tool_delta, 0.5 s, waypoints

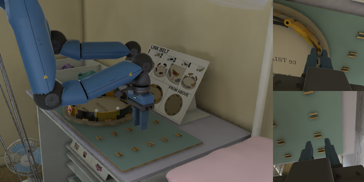R 25 535 1114, 0 100 0, 56 0 -83, 30. L -11 560 1422, 0 100 0, 57 0 -82, 13. Base. Camera 648, 1 34 94, 100 -2 0

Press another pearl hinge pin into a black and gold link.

R501500501500500500500 L499499511500500500487
